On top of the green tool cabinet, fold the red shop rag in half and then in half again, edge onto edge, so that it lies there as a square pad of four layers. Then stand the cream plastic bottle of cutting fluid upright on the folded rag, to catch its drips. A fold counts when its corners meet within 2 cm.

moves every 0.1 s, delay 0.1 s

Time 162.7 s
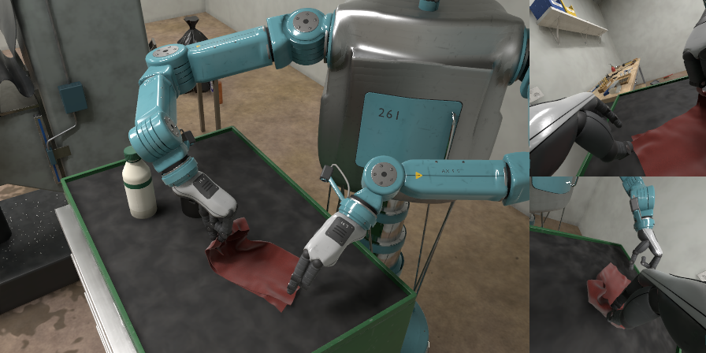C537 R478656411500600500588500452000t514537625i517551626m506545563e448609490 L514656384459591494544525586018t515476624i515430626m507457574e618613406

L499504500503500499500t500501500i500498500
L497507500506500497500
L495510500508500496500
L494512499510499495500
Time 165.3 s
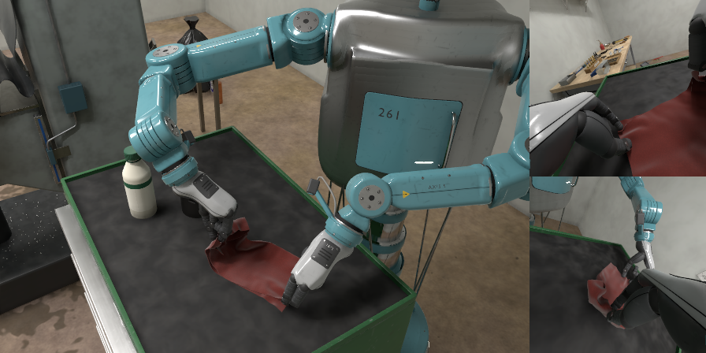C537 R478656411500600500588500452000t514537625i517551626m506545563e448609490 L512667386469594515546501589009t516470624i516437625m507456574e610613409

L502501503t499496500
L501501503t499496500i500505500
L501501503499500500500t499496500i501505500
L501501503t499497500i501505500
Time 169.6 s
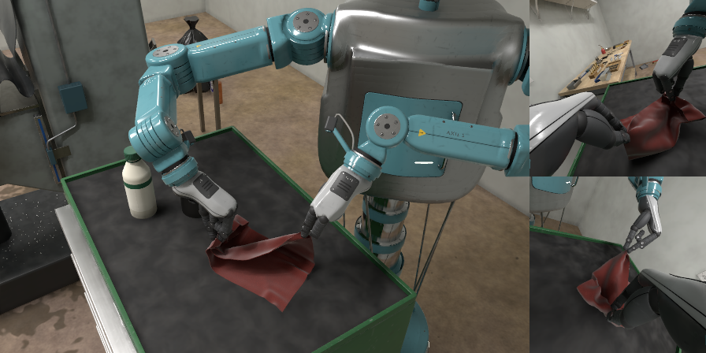C537 R478656411500600500588500452000t514537625i517551626m506545563e448609490 L519645402469594515546501589000t517461626i519448626m507455563e618603404

L492502484
L492504484
L492505485
L493505486e494499502
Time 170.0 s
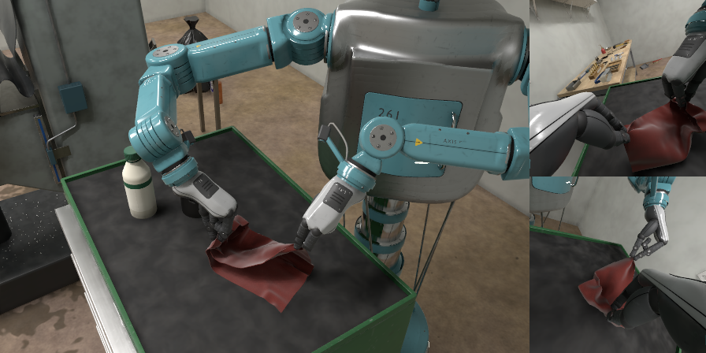C537 R478656411500600500588500452000t514537625i517551626m506545563e448609490 L515646396469594515546501589000t517461626i519448626m507455563e615603405

L495505489500500500500
L496505492
L497504496
L499502498
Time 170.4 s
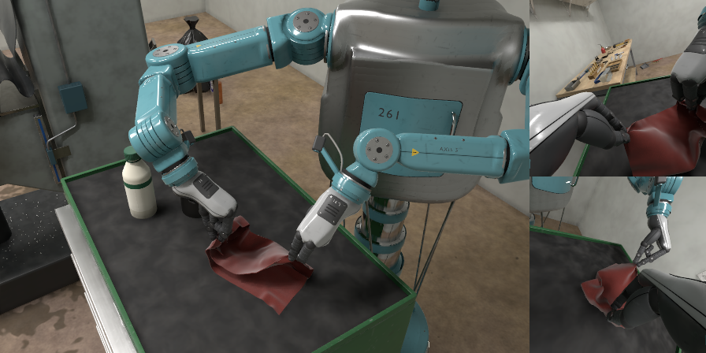C537 R478656411500600500588500452000t514537625i517551626m506545563e448609490 L513649391469594515546501589000t517461626i519448626m507455563e613604406

hold
hold
R498502501501501502500 L499503498
R495504502502501505500 L498506495
R492506502503500507500 L498509493
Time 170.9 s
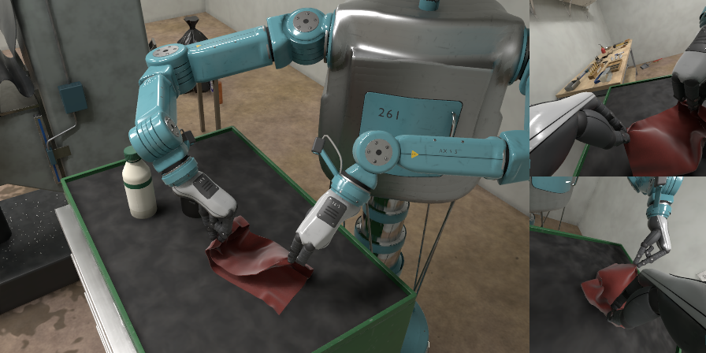C537 R478657411499600501587501451000t514537625i517551626m506545563e448609490 L513649391469594515546501589000t517461626i519448626m507455563e613604406

R492508503504500508500 L498511492
R491510504505500508500 L497512492
R492511504504500508500 L497513493
R493511503504500508500 L498512495
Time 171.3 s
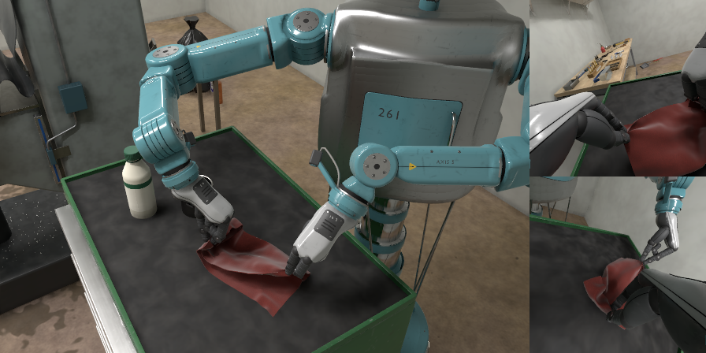C537 R474660412488599506587513452000t514537625i517551626m506545563e449609488 L512654388469594515546501589000t517461626i519448626m507455563e611607407

R494511502504500507500 L498510496499500501500
R495509502503500505500e500497497 L498508496
R496507502502500504500e500497498 L499507497
hold
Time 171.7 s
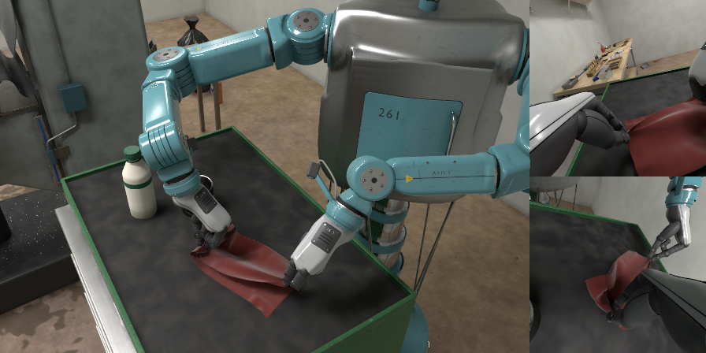C537 R471664414479597512585524453000t514537625i517551626m506545563e449609487 L511658386469594515546502589000t517461626i519448626m507455563e610609408

hold
hold
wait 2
L497501502
L494504503501499499500
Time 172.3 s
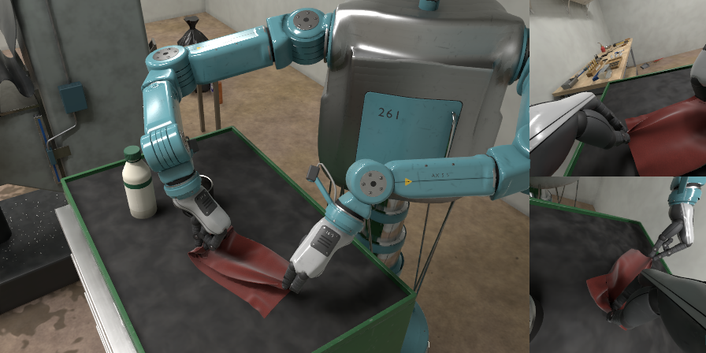C537 R470665414477597512584526453000t514537625i517551626m506545563e449609486 L511659385469594514546502589000t517461626i519448626m507455563e610610408

L493507503
L494508502
R500500500 L496507500
L497505500
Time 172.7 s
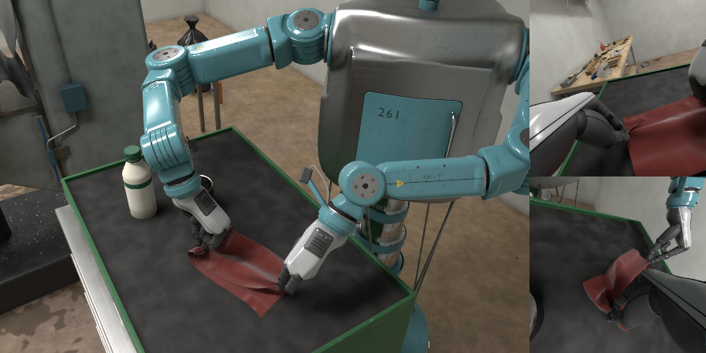C537 R470665414477597512584526453000t514537625i517551626m506545563e449609486 L508662386469594515545500589000t517461626i519448626m507455563e607611410

hold
L499501501
hold
hold
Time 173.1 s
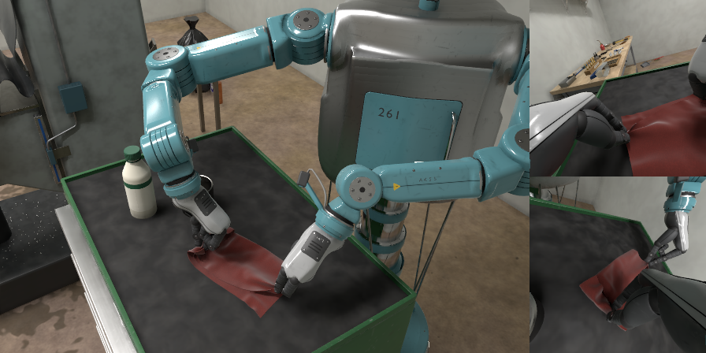C537 R470665414477597512584526453000t514537625i517551626m506545563e449609486 L507663386469594515545500589000t517461626i519448626m507455563e606612410

hold
R499500500
R498500501t502509496i501493497m500500502
R497500502t502498499i500507500m500499507
R497499502t501490499i498515500m500500508
R497499502t501489500i498516500m500500506
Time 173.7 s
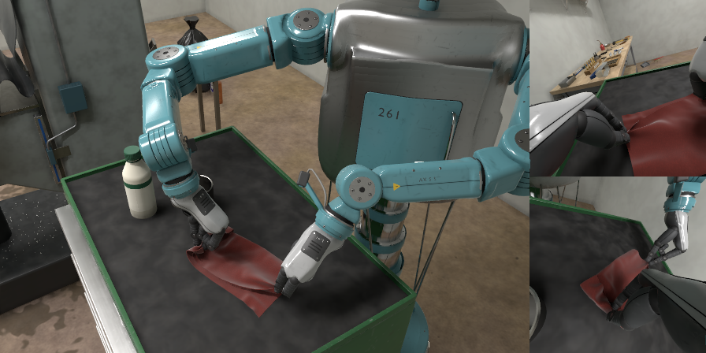C537 R469665415477597512584526453000t514536624i517554625m506544567e449609487 L507663386469594515545500589000t517461626i519448626m507455563e606612410

R497499501i499512500m500501503
R497498501i500505500m500500502
R497497501t500499500i500501500m500500502
R498496501
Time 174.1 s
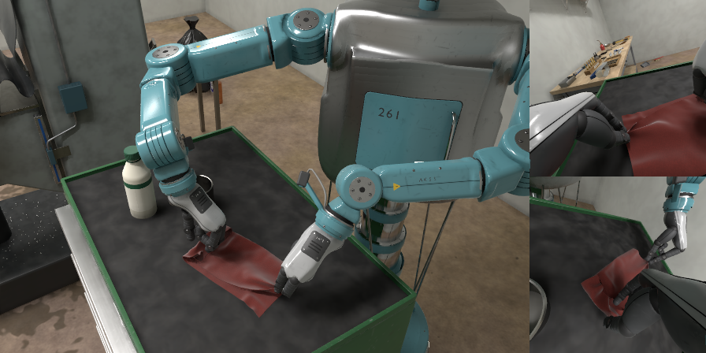C537 R468664415477597512584526453015t515526624i515568625m506545572e449609488 L507663386469594515545500589000t517461626i519448626m507455563e606612410

R499493501
R500489501m500499501
R500485500
R502481499
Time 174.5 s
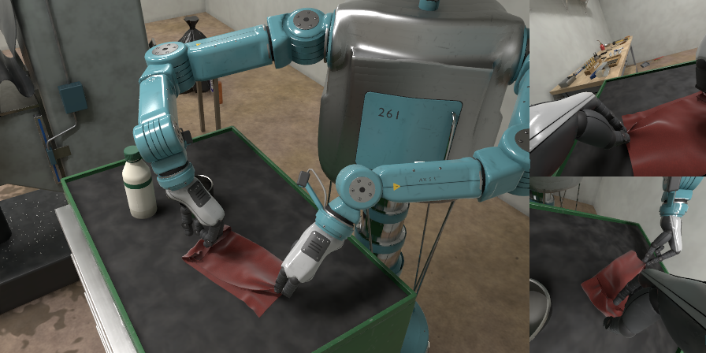C537 R468661415477597512584526453015t515526624i515568626m506544574e448608488 L507663386469594515545501589000t517461626i519448626m507455563e606612410

R504478498
R506478497
R507480496
R507485495
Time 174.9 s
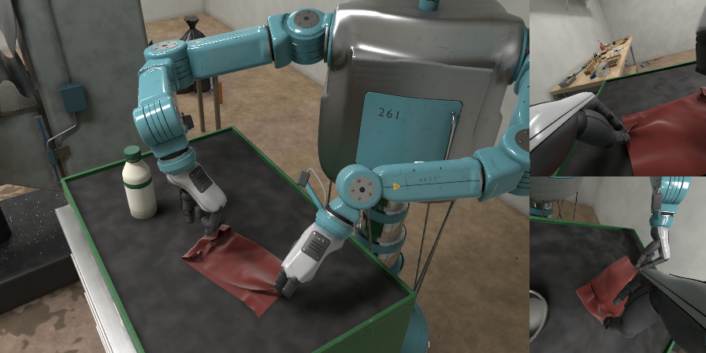C537 R469652414477597512584526453015t515526624i515568626m506543574e448606487 L507663386469594515545501589000t517461626i519448626m507455563e606612410

R506491496
R504496498
hold
R500500500
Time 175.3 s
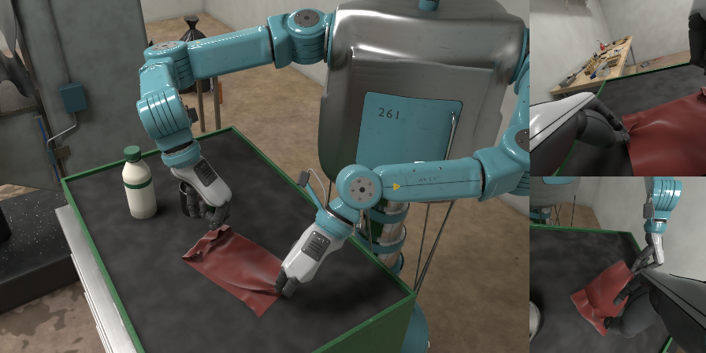C537 R472648413477597512584526453015t515526624i515568626m506543574e449605485 L507663386469594515545501589000t517461626i519448626m507455563e606612410

hold
Rt501500500
Rt515505500i500511501m500500505
Rt540525492i501538497m498511532
Rt550544477i504557486m496554551
Rt537558461i510561473m497599530
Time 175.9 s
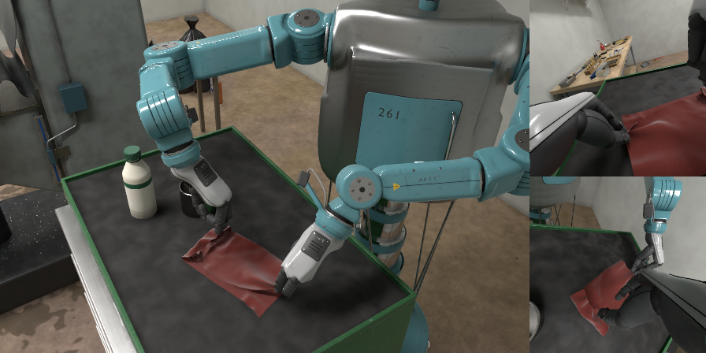C537 R472648413477597512584526453016t541537623i515590626m506545593e449605485 L507663386469594515545501589000t517461626i519448626m507455563e606612410

Rt504560455i508539477m500600497
Rt491540468i508518486
Rt490518486i504507493m502513491
Rt495501501i503500500m500491506
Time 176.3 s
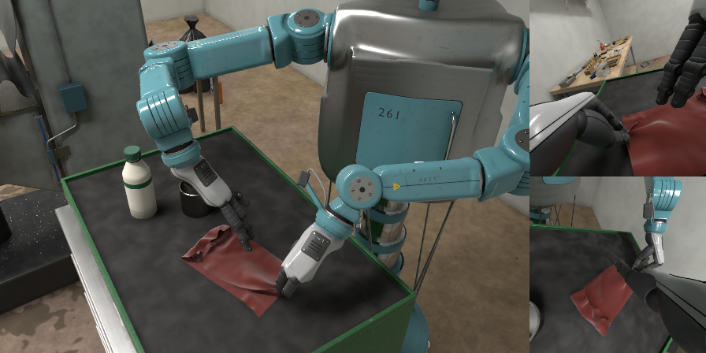C537 R472648413477597512584526453029t561601575i525639602m504650606e449605485 L507663386469594515545501589000t517461626i519448626m507455563e606612410

Rt495492510i503493507m500450521
Rt488486516i502478517m500406497
Rt479481516i502473518m501406458
Rt478484510m502439443
